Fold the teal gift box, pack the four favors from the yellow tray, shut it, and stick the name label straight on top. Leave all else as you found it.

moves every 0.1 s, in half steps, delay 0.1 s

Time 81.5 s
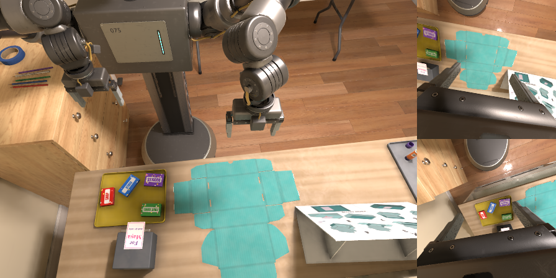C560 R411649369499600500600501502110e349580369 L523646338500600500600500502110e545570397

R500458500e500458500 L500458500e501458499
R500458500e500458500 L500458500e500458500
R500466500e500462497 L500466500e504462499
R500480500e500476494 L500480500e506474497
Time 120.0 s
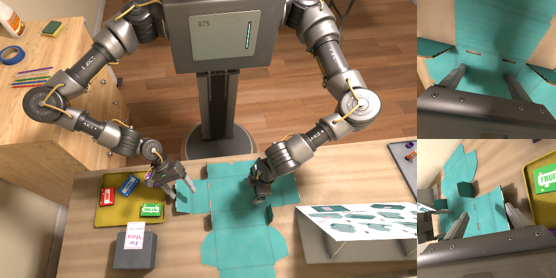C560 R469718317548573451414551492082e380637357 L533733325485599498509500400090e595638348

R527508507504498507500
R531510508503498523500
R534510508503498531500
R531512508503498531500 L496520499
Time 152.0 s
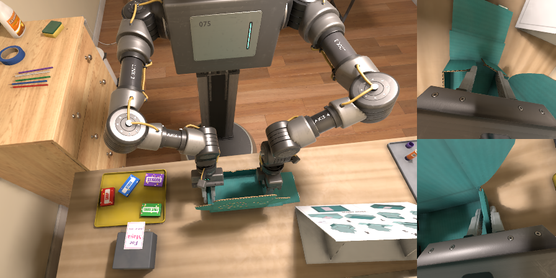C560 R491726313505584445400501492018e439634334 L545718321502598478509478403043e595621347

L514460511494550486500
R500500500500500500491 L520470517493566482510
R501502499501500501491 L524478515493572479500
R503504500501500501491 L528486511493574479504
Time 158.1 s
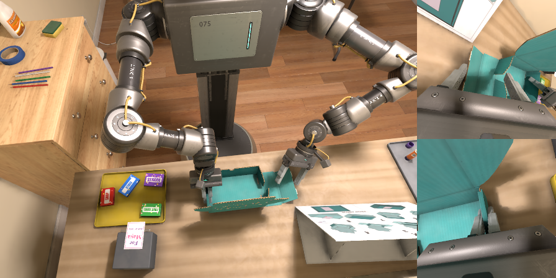C560 R490726313505584446400500491008e438634334 L563718326465574443413452491084e644637380

L463512503510504473500
L463512503511502472500
L463512503508502472500
L465512502508502472514e377468416
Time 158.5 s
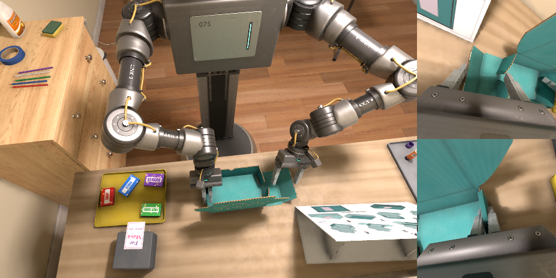C560 R490726313505584446400500490008e438634334 L560718327483583446404473490083e630629365

L455508500507502473504e361472425
L443506498505500474514e351482435
L438508495504500484500e378496459
L433514496503500500512e422508480
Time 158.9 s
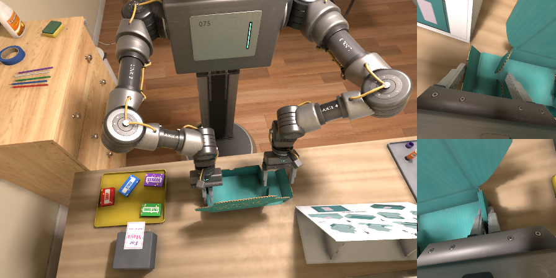C560 R491726313506584446400500490008e438634334 L554717326504586449401498490089e600621348

L445516496500500517500e490524496
L455518498499500533500e547536512
L469520500499500541500e585542525
L483518500499500541500
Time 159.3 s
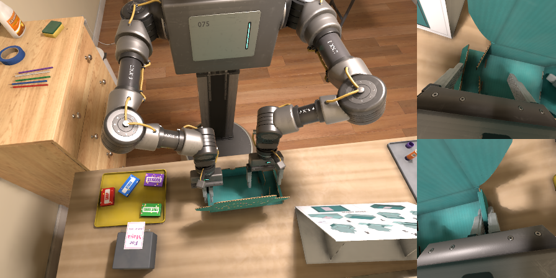C560 R491727313506584446400501490008e439634334 L541718325500586449401494490099e591623346

L507508504507500524500
L530500510516502504500
R497500500500502500500 L538510512521504496500
L538526512523504494500
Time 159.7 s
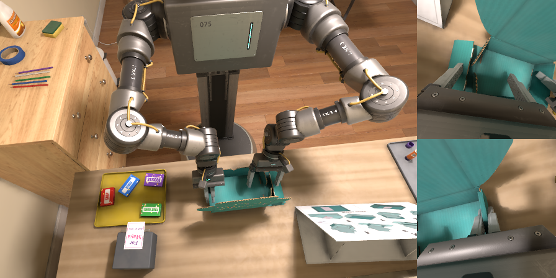C560 R492727313506584446400501491008e439634334 L542720326486587453403479490101e606627351

L533534510518504498500
L523532505511502500500
L513522504506502500500
L503510500
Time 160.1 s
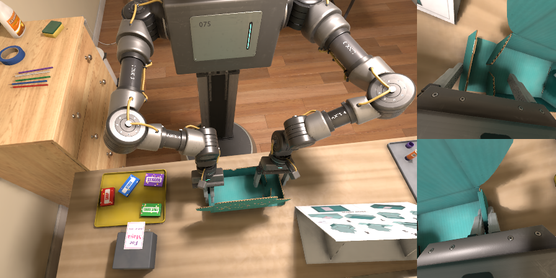C560 R492726313505584446400501491008e439634334 L549726328488593465402483490101e611628353

L500504500501500501500
hold
hold
hold
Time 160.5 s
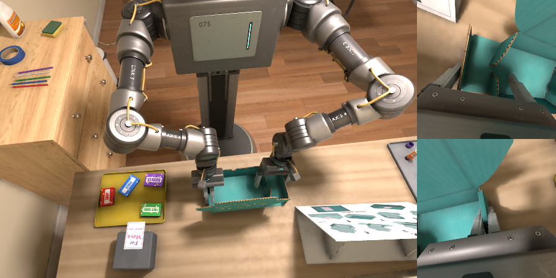C560 R492727313505584446400501491008e439634334 L550727328488593466402483490101e612629353

hold
hold
L499508499500500494500
L497516497500502492500
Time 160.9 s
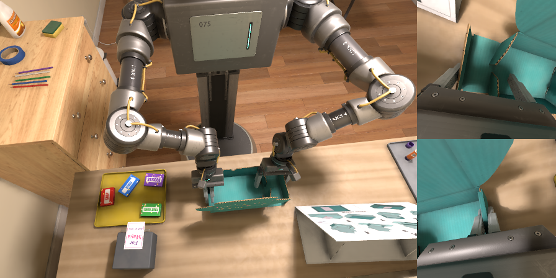C560 R492726313505584446400500491008e439634334 L550727328488593466402483490101e612629353

L497520497501502490500
L496520499501502490500
L487514499
L482504499
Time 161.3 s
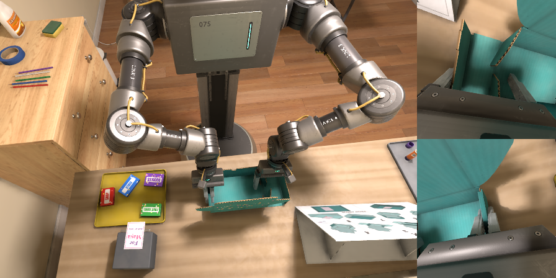C560 R492727313505584446400501491008e439634334 L549731327495594467401491491101e606631351

L479492499
L483478497499500504500
R507502501 L483466497497500511500e517476503
L480462497497502520500
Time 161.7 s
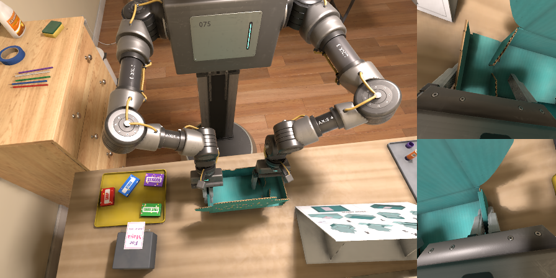C560 R491726313505584446400500491008e438634334 L548729327496594467401492490103e603630350

L477462497498502531500
L475462497498500540507
L475468497496500544500
L476476499496500547500
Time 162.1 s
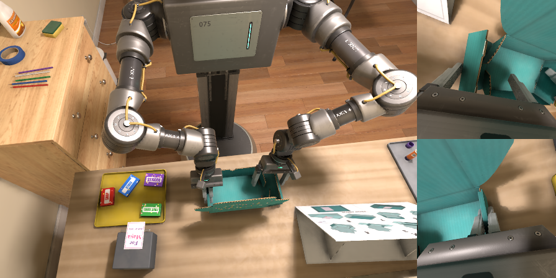C560 R491726313505584446400500491008e438634334 L546721327479591465404474490104e613627354

L476478496493500550500
L473474490491500550500
L472472481488498547500
L473472468486496543500e541538543
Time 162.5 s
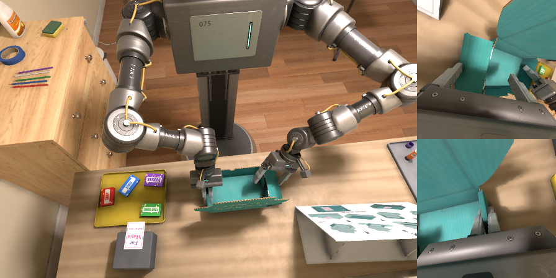C560 R491726313505584446400500491008e438634334 L545716327456581462414450492102e629632365

L473476456485492533500
L465482447480490526500
L458488448482492521500
L457496455485494519500
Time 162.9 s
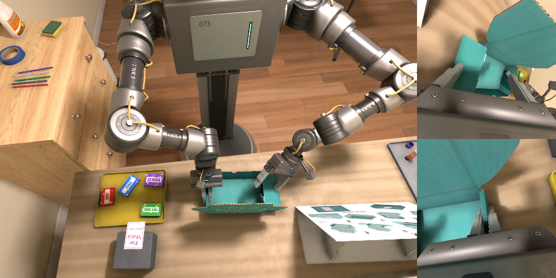C560 R490727312502584446400498495010e440634334 L542710319448570451423437491102e634636370

L464502468
hold
hold
hold
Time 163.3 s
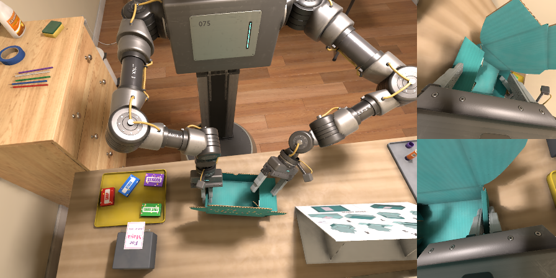C560 R490727313501584446400498495012e441634334 L538708315448566446425435492100e632638368

hold
L486520486499508510488
L488524477499512510476
L490526470499514507500
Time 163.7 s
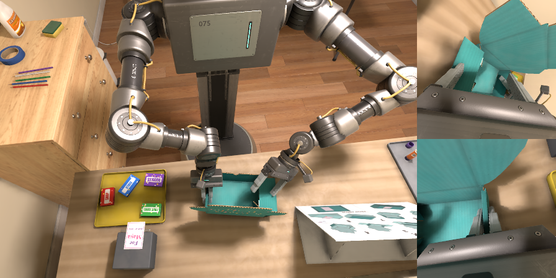C560 R490727313501584446400498495012e441634334 L538708314447566447425434494090e632638368

L493526470499514507481
L493526470500514506500
R513500501500490494492 L495526473499514504491
R511500503500490494492 L497528472499514501500
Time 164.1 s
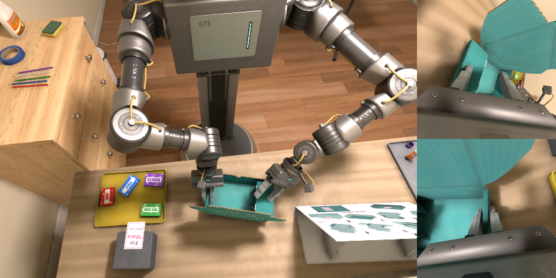C560 R490727313501584446400498495016e441634334 L538711310442566452425434500053e631639367

R511500503499490496492 L497526475499512499500
R511500503497490494491 L497528480497506486500
R510500501497490494491 L496532487494500472500
L494534489493498462500
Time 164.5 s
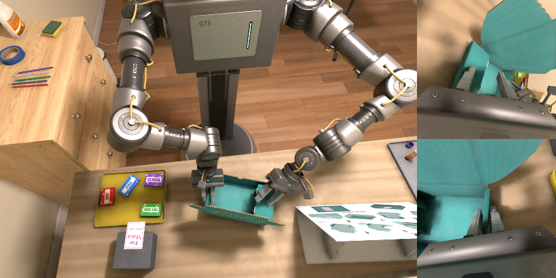C560 R491727313501584446400499495018e441634334 L538711307443569455421439506049e629638365

L494536492492498459503e440478455
L494538492492498459503e429478453
L494542492492498459503
L496548493493500462503
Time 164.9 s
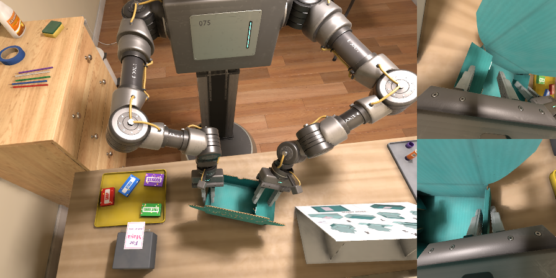C560 R491727313502584446400499495019e441634334 L537713307467579449406465507052e617630357

L496556493494500463489
L499566493495502465500
L501576493500502466485
R501504493501500501500 L499504493500500503504
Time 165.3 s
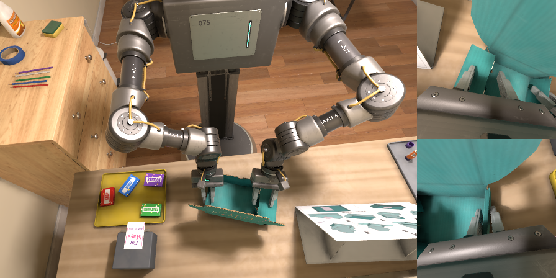C560 R490727313502584446400499495019e441634334 L539715306487582444401488506044e603627350

hold
R504504496500498497491
R501504501500494497493
R500504503500494497493
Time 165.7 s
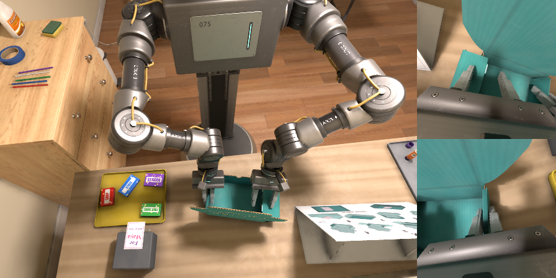C560 R491727312500584447400498497014e442634334 L538715306486582444401488506055e602627349

R501502504500494497493
R507502510500488494500
R510500515499484493500 L499506499503502506495
R510500515499484493500 L494512500506502520500
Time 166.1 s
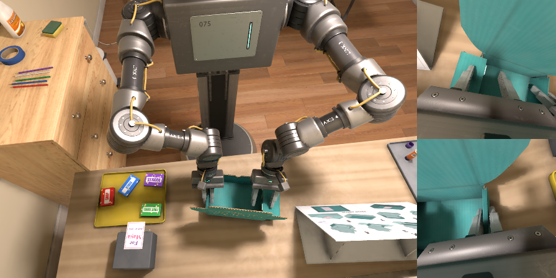C560 R491727312501584446400499495014e441634334 L538715306486582444401487507055e603627349

R510500510499488493493 L492520500506504525493
R510500504499490496492 L494534500501504507500
R511500503499492496492 L494550500500502483492
R510500501 L497566500501502470500
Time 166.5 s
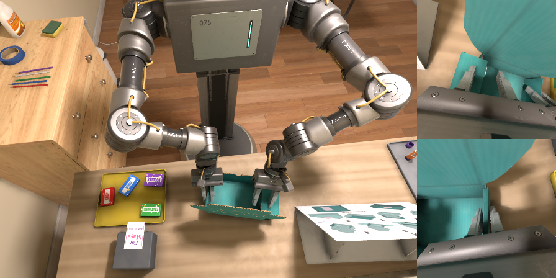C560 R491727314503584446400499493016e439634334 L538715306481581444402482508042e608629352

L500576500502502469500
R501506493501500501500 L501506493501500501500
L501502493504500516500
R504504496501496499492 L504504487503500514500
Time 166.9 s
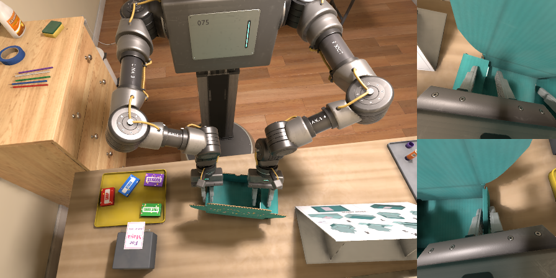C560 R490727313501584446400498496012e441635334 L537715306492581442400495507041e597628348

R503502503500494497494
R500502503501496496494
R500502503501496499494 L496506501503502503511
L500498503506502511500
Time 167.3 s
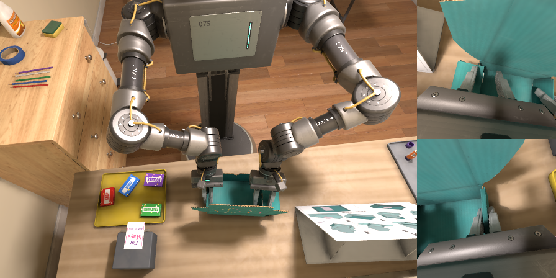C560 R490727313501584446400498496011e441634334 L538715305490581442401493507041e600628349

L503488506509504520529
R504502504 L507482510512502523500
R499502507 L511480517513500521532
R493500507500494497500 L517486525517496522500
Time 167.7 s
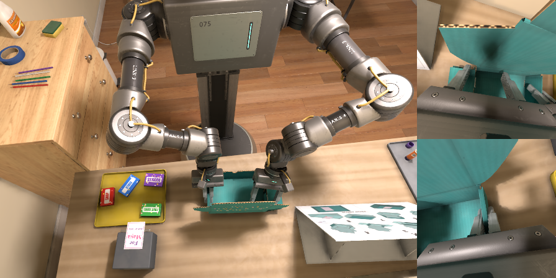C560 R491727313502584446400499494009e441634334 L539713307479583448402480508076e607627351

R490500507 L524494529519492527517
R490498510500494497500 L533506535517490531500
R493498510 L539514538515490534500e585528558
R494498509499496499500 L539524538512492534500e578536563
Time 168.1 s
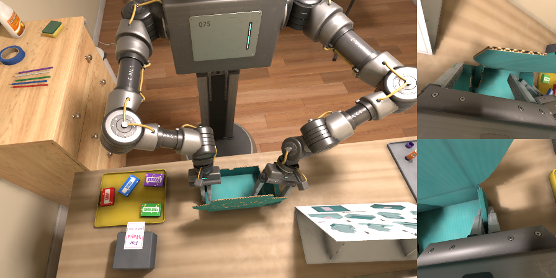C560 R489727315506584446400501490008e437634334 L544712313466583456408462499100e621629358

R496498507 L537532531509494531500
R494500506500498497500 L524534521503496525500
L514528511499496518500
L504520507499498513500
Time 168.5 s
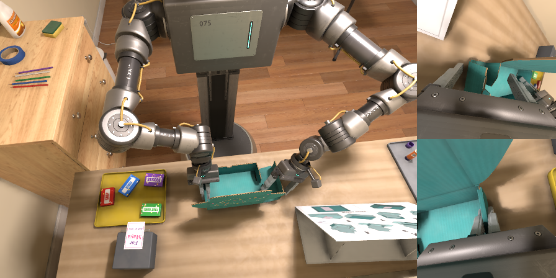C560 R488726316507584446401502489008e434634334 L551718319452577459417444493100e635636370

L501512501
L499506501500500503500
hold
hold
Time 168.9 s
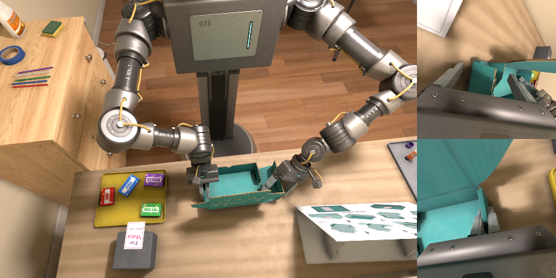C560 R488727316508584446401502489008e434634334 L551721319448575458420440492100e637640373

L500500500
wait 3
R499498504
hold
R500498503
hold
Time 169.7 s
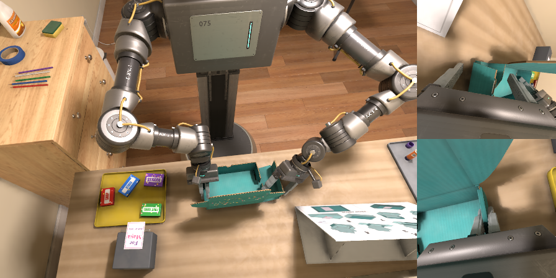C560 R488726317508584446401502489008e434634334 L551721319448575458420440492100e637640374

hold
L487506504499498501500
L475512509497496503500
L466504506
L462488499
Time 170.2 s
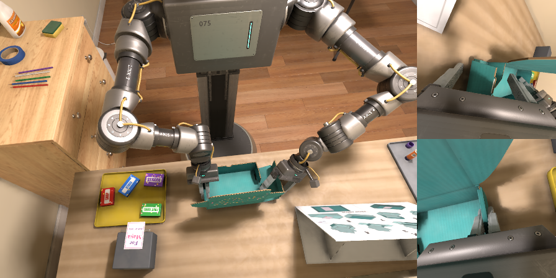C560 R488726317508584446401502489008e434634334 L549722320448574457421440492100e636642373

L463472495497498503500
L465462496493494504500
L465458496492492509500
L462458496490492513500
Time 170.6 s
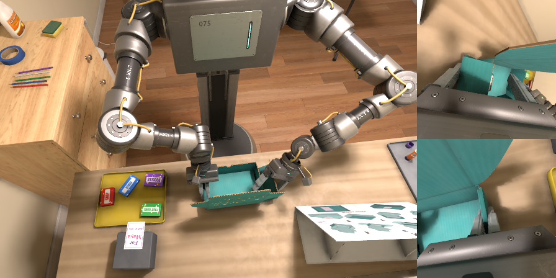C560 R488726317508584446401502489008e434634334 L541717319448572454422438491101e633643370

L460466495489492514500e493510496
L463478495489492511500
L476488496
R500500500
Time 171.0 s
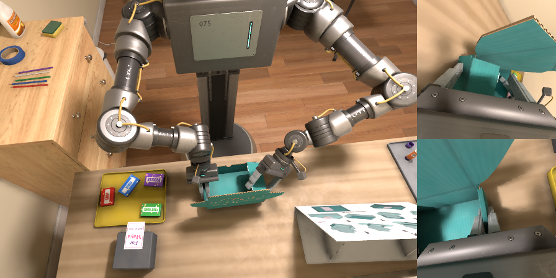C560 R488726317508584446401502489008e433634334 L534711318445564446428431492101e631644369

hold
hold
L504508501500500500474
L510516501500500500460
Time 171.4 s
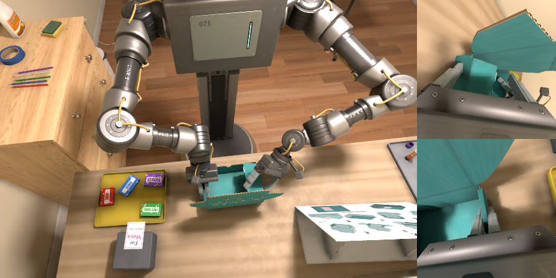C560 R487726317508584446401502489008e433634334 L533710318446563445428431492101e631645369

L517522500500500497460
L516520501500500494466
L506516503501500482500
L494512503501500470500
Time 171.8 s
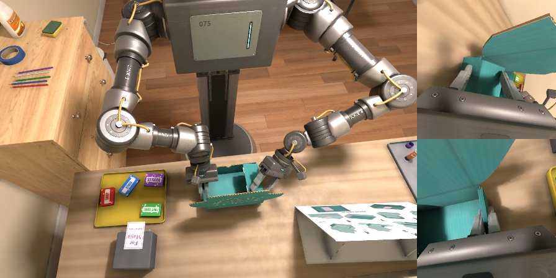C560 R487726317508584446401502489008e433634334 L536714318448565445426434491057e632646370

L489508500501498462500
R503500500500498500500 L490510499501498459500
L493510499501498459500
L496514499500498460496e398464439
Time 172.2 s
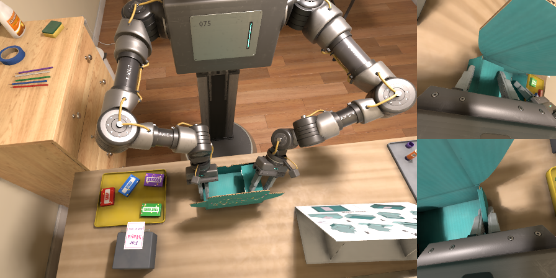C560 R487726317507584446401502489008e434634334 L536716319467576444412454490052e620640360

L499520499500498460500e388472446
L500526500498498459489
L501532499500498460500
L503538500504500462496
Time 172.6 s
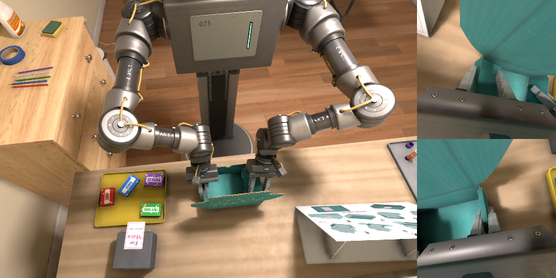C560 R487726317506584446401500489009e434634334 L536720318490582443402481489042e598634349

L514542503508500460500e401506484
L524548504508500460482e399498488
L534550502508500463500e415500492
L538552504511498472467e446510498
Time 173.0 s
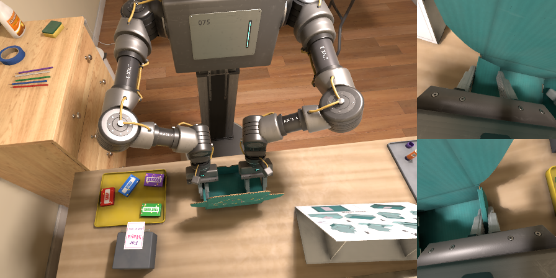C560 R487727317507584446401501489008e434635334 L535721318509581442401503489048e579631345

L541550504510498484500e486516500
L520512497501498504490
L508504500499498516490
L506500500496500518490
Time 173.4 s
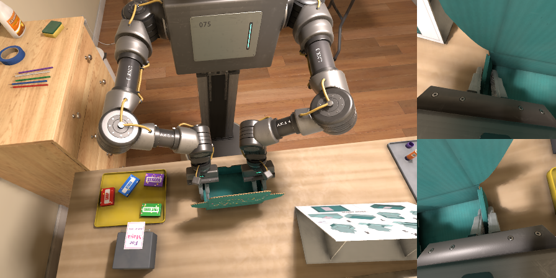C560 R488727316507584446401501489008e434634334 L540727319514582445401509489019e576632345

L507500499496500513486
L507500499497500506492
hold
hold
